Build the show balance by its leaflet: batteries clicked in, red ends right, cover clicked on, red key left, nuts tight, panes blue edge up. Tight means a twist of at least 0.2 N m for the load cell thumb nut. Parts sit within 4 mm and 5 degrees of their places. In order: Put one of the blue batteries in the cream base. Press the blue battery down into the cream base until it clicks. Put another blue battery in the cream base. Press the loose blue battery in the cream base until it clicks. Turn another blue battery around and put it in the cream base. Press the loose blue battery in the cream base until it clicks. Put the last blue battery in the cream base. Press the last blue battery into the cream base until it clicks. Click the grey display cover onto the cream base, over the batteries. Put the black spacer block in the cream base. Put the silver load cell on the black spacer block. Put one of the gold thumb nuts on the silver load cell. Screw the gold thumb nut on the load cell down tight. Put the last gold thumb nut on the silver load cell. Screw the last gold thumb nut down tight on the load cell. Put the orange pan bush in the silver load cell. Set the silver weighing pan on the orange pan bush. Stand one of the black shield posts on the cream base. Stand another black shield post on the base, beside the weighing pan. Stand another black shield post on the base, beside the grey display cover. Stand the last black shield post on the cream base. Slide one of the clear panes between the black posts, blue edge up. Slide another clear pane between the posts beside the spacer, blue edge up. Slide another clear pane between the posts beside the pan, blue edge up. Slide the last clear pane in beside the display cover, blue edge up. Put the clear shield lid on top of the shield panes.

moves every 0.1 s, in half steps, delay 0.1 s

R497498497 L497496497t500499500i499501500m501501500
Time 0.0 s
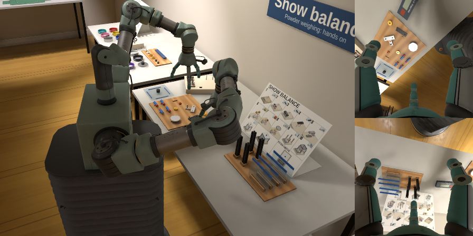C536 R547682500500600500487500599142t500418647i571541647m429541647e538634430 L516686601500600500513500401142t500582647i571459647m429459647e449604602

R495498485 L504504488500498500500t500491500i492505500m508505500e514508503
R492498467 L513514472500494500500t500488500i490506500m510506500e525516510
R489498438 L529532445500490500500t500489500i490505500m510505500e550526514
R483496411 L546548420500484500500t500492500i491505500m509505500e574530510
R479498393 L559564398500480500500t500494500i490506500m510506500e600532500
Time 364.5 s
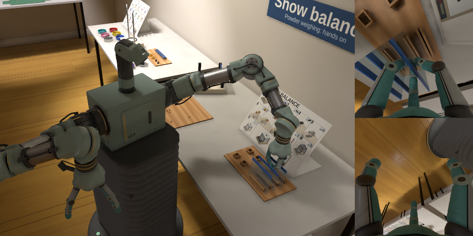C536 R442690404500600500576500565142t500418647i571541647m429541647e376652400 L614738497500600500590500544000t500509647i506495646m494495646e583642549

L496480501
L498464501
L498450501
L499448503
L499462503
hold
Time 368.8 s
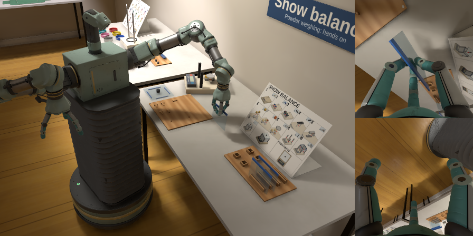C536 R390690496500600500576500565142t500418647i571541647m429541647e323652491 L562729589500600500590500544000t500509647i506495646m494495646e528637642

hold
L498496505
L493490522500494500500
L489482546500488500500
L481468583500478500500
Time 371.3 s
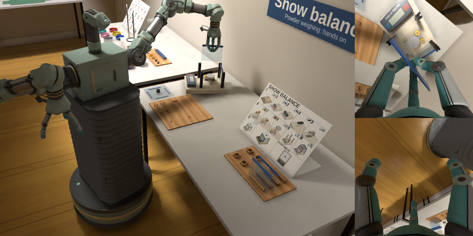C536 R390689496500600500576500565142t500418647i571541647m429541647e324652491 L560690717500600502504498600000t500509647i506495646m494495646e491626702

L509520567502486499500
L503538539502492499500
L502546523
L500548511
L499542503e498524518
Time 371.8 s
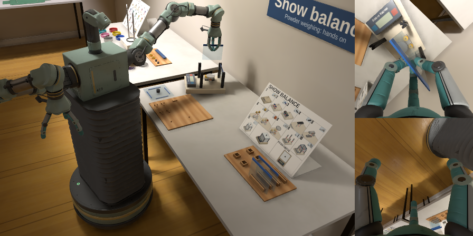C536 R390689496500600500576500565142t500418647i571541647m429541647e324652491 L562698727500600503497497600000t500509647i506495646m494495646e494632705

L498528501e498518513
hold
L496500501
hold
hold
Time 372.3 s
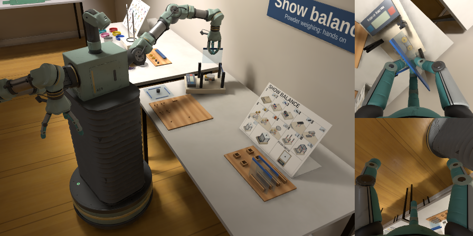C536 R390689496500600500576500565142t500418647i571541647m429541647e324652491 L562702727500600503497497600000t500509647i506495646m494495646e494634707

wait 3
L496496499
hold
hold
L497496499
hold
hold
L487494507502498499500
L481492513501496497500
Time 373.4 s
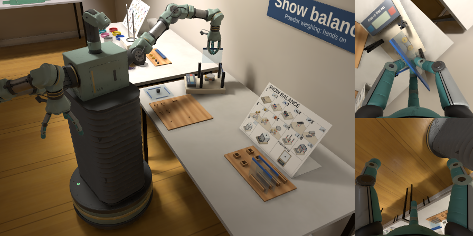C536 R390689496500600500576500565142t500418647i571541647m429541647e324652491 L561701726500600503497497600000t500509647i506495646m494495646e493634707

L481490513501496497500
hold
hold
hold
L499498503503500501500
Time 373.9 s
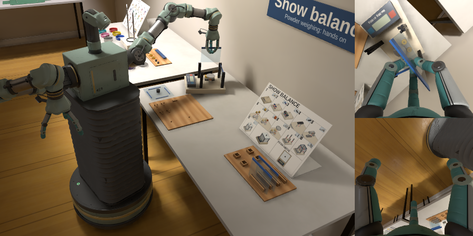C536 R390689496500600500576500565142t500418647i571541647m429541647e324652491 L559701728501600504495496600000t500509647i506495646m494495646e491633708

L499498503
hold
L498498501
L497504499
L497510499
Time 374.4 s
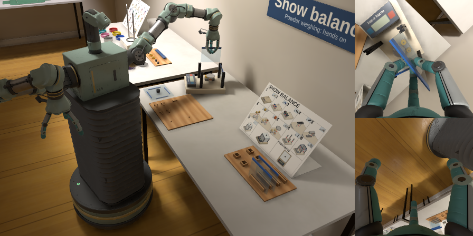C536 R390689496500600500576500565142t500418647i571541647m429541647e324652491 L559701728501600505495495600000t500509647i506495646m494495646e492633707

L497514499
L496514501
L496508501
hold
hold
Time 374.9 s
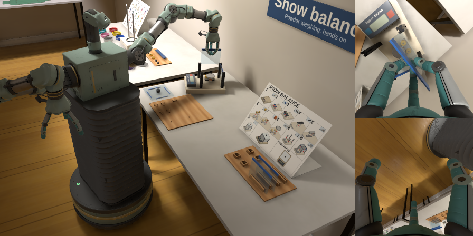C536 R390689496500600500576500565142t500418647i571541647m429541647e324652491 L559704728501600505495495600000t500509647i506495646m494495646e492634708

hold
L497514499
L498530501
L498546501
L498550501
L498550501
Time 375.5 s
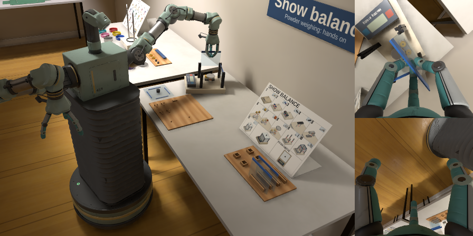C536 R390689496500600500576500565142t500418647i571541647m429541647e324652491 L559710728500600505495495600000t500509647i506495646m494495646e492637709

L497552499
L496552499
L496552499
L497552499
L497550499
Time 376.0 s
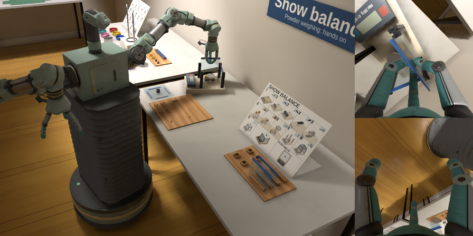C536 R390689496500600500576500565142t500418647i571541647m429541647e324652491 L559722728501600505495495600000t500509647i506495646m494495646e494643711

L498542501
L498530501
L498516501
hold
hold
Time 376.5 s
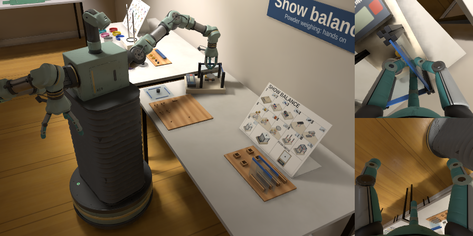C536 R390689496500600500576500565142t500418647i571541647m429541647e324652491 L559730728500600505495495600000t500509647i506495646m494495646e495646712

hold
Lt500490495i490507493m510508493
Lt500498497i498503496m502503496
Lt500507499i507497499m493497499
Lt500509500i510496501m490495501
Lt500509501i511495502m489495502
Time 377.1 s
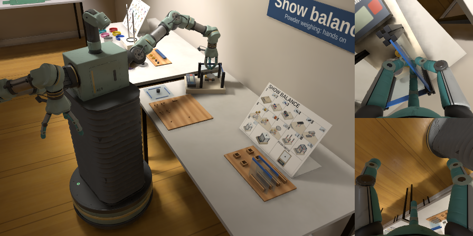C536 R390689496500600500576500565142t500418647i571541647m429541647e324652491 L559730728501600505495495600011t500515646i511493645m489493645e495646712

Lt500505501i507497502m493497502
Lt500501500i502499500m498499500
hold
L496486501
L496466501
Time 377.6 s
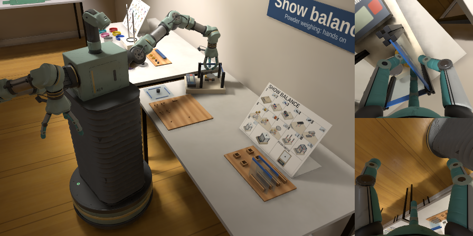C536 R390689496500600500576500565142t500418647i571541647m429541647e324652491 L559730728500600505495495600022t500519647i516491646m484490646e495646712

L497442499
L497426499e487470494
L497428491500502500500
L496444478500506500500
L496466446500512500500
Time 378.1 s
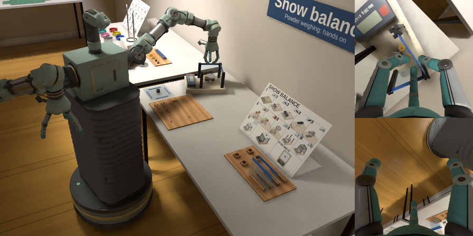C536 R390689496500600500576500565142t500418647i571541647m429541647e324652491 L559717727501600505496495600022t500519647i516491646m484490646e492639711

L495484408498520501500
L493494373498528501500
L491500350498534501500
L492502341498536501500
L491504340498538501500e524492477
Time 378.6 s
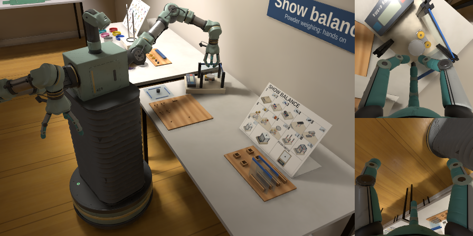C536 R390689496500600500576500565142t500418647i571541647m429541647e324652491 L559716701501600505516495599022t500519647i516491646m484490646e492633707

L491504338497538503500e534502475
L491504340497538503500
L491504340496536501500
L491504340498536501500
L491504338498536501500
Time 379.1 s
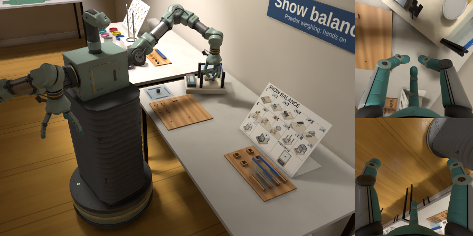C536 R390689496500600500576500565142t500418647i571541647m429541647e324652491 L557717666501600503543497590022t500519647i516491646m484490646e501634700

L491504338496538501500
L491504340496538501500
L494502341496538499500
L494502341496536499500
L493502339496536499500
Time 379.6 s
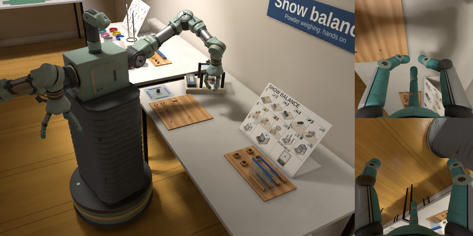C536 R390689496500600500576500565142t500418647i571541647m429541647e324652491 L556718632500600503566498575022t500519647i516491646m484490646e516637684

L493504337496536501500
L490504336496538501500
L491504338496538499500
L493504343496536499500
L494504364496530499500
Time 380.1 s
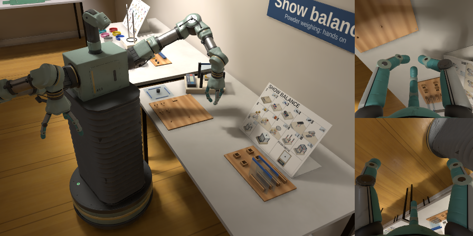C536 R390690496500600500576500565142t500418647i571541647m429541647e323652491 L555720597500600502584499555022t500519647i516491646m484490646e525634655

L495502396496524499500
L497498433496516499500
hold
hold
L500498500
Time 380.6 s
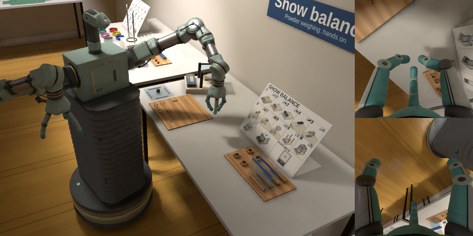C536 R390690496500600500576500565142t500418647i571541647m429541647e323652491 L554720582500600500589500545022t500519647i516491646m484490646e526634642

hold
hold
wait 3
L501498504
hold
hold
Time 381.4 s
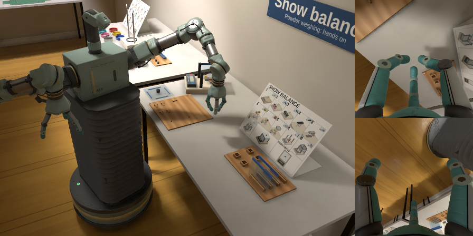C536 R390690496500600500576500565142t500418647i571541647m429541647e323652491 L555721582500600499589500545022t500519647i516491646m484490646e526634642

hold
hold
B502500500
B506499500
B513497500
L499498498 B520495500
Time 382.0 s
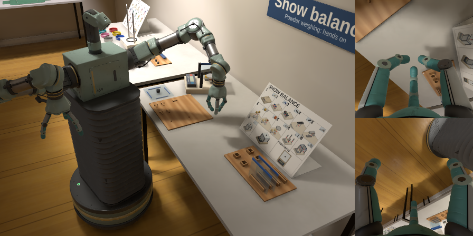C536 R391689494500600500576500565142t500418647i571541647m429541647e325652489 L556720581500600499589500545022t500519647i516491646m484490646e528634639

B528494500
B534493500
B540492500
B544491500
B549490499
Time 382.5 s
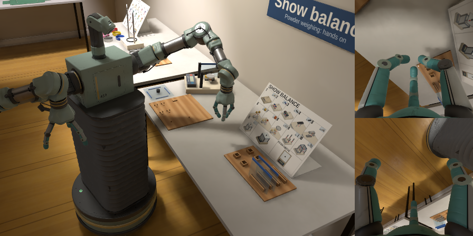C536 R401690477500600500576500565142t500418647i571541647m429541647e334652472 L565720563500600499589500545022t500519647i516491646m484490646e537634622

B553489499
B556488500
B558488500
B559488500
B559488500
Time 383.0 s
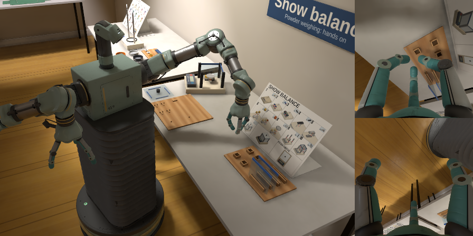C536 R415690450500600500576500565142t500418647i571541647m429541647e349652445 L580720536500600500589500545022t500519647i516491646m484490646e552634596

B559488500
B557488499
B555488499
B552489500
B548490500
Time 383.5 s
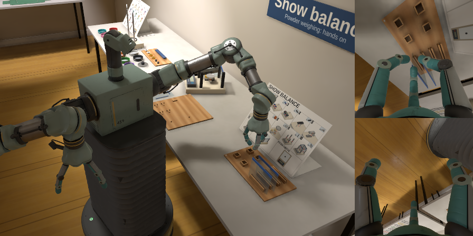C536 R430690423500600500576500565142t500418647i571541647m429541647e363652419 L595720509500600500589500545022t500519647i516491646m484490646e566634569

B543491500
B538492500
B532493500
B526495500
B519496500
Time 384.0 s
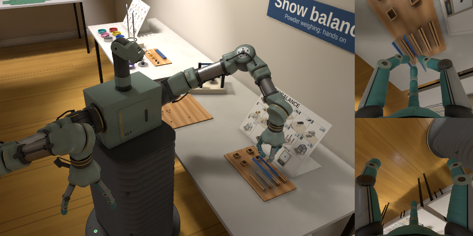C536 R439690406500600500576500565142t500418647i571541647m429541647e372652402 L604720492500600500589500545022t500519647i516491646m484490646e576634552

B512497500
hold
hold
hold
hold
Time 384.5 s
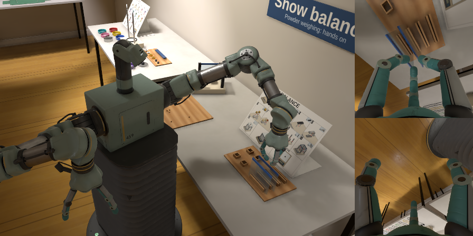C536 R440689404500600500576500565142t500418647i571541647m429541647e374652399 L605720490500600499589500545022t500519647i516491646m484490646e577634549

hold
hold
hold
hold
hold
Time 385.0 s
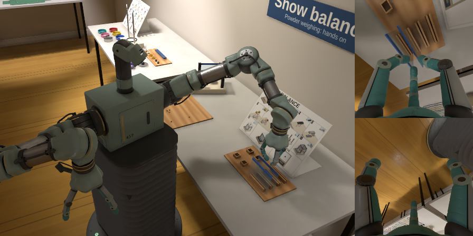C536 R441690403500600500576500565142t500418647i571541647m429541647e374652399 L605720490500600500589500545022t500519647i516491646m484490646e577634549

hold
hold
L495518510
L492540518500502500500
L490562520
L493572515
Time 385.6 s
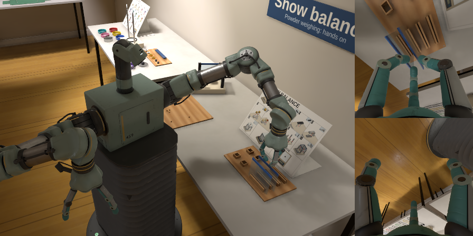C536 R441690403500600500576500565142t500418647i571541647m429541647e374652399 L605725491500600500590500544022t500519647i516491646m484490646e578636550

L496568508
L498560505
L497536503500500500500
L497516503
hold
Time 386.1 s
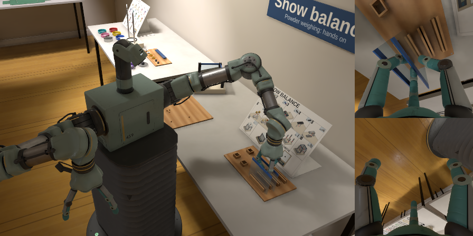C536 R441690403500600500576500565142t500418647i571541647m429541647e374652399 L604737492500600500590500544022t500519647i516491646m484490646e581642549

Lt500496500i497502500m503502500
Lt500495500i496502500
Lt500495500m503502500
Lt500495500i496502500m504502500
Lt500495500i496502500m504502500
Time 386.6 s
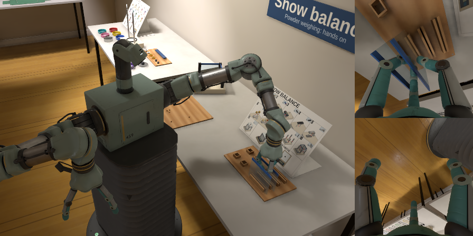C536 R441690403500600500576500565142t500418647i571541647m429541647e374652399 L604738493500600500590500544013t500514647i513493646m487492646e581642549

Lt500495500i496502500m504502500
Lt500495500i496502500m504502500
Lt500500499i496503500m504503500
Li495503500m504503500
Li495504499m505504499
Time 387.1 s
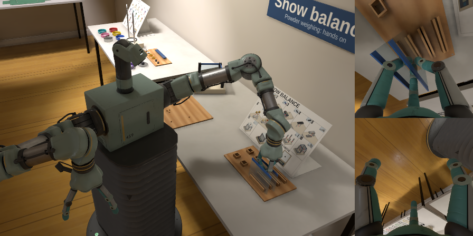C536 R441690403500600500576500565142t500418647i571541647m429541647e374652399 L604737493500600500590500544005t500511647i509494647m491494647e581642549

Lt500497499i498502498m502502499
Lt500493497i494504495m506504496
Lt500489495i489507492m511506492
Lt500487494i486508491m513508491
Lt500488494
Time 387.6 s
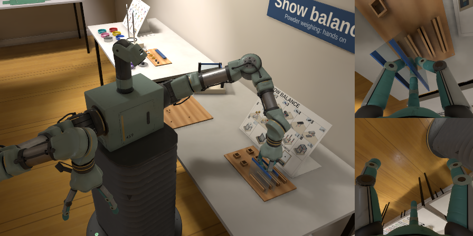C536 R441690403500600500576500565142t500418647i571541647m429541647e374652399 L604738493500600500590500544001t500510647i506496646m494496646e581642549

hold
hold
L498480501
L498464501
L498450501
L498450501
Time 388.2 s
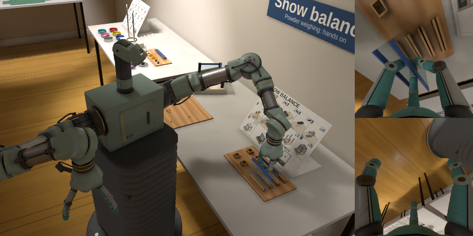C536 R441690403500600500576500565142t500418647i571541647m429541647e374652399 L604734492500600500590500544000t500510646i506496646m494496646e580639549

L498462501
hold
hold
hold
hold
B495501500
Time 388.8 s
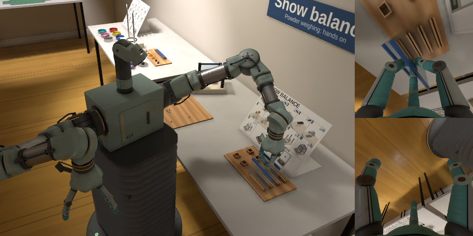C536 R441690403500600500576500565142t500418647i571541647m429541647e374652399 L604729492500600500590500544000t500510646i506496646m494496646e579637550

B485503500
B475505500
B465507500
B456509500
B447510500
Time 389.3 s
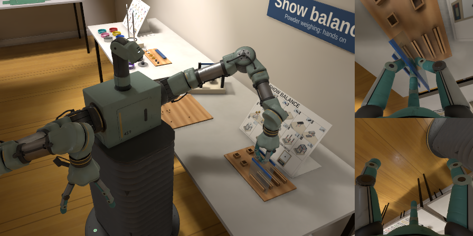C536 R435690414500600500576500565142t500418647i571541647m429541647e366652412 L598729503500600500590500544000t500510646i506496646m494496646e571637564

B441511500
B437512500
B434513500
L501498502 B433513500
B433513500
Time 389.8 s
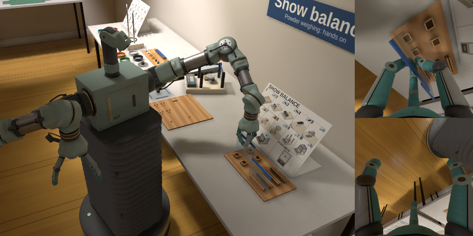C536 R418690443500600500576500565142t500418647i571541647m429541647e350652442 L582729532500600500590500544000t500510646i506496646m494496646e554637593

B435513499
B438512499
B444511500
B451510500
B459508500
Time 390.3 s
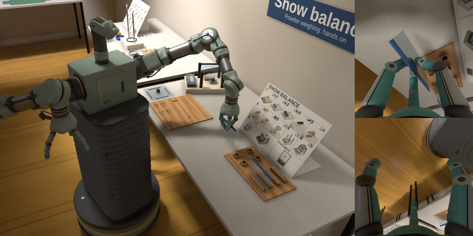C536 R401689472500600500576500565142t500418647i571541647m429541647e334652469 L565729561500600500590500544000t500510646i506496646m494496646e539637620

B468506500
B478504500
B488502500
hold
hold
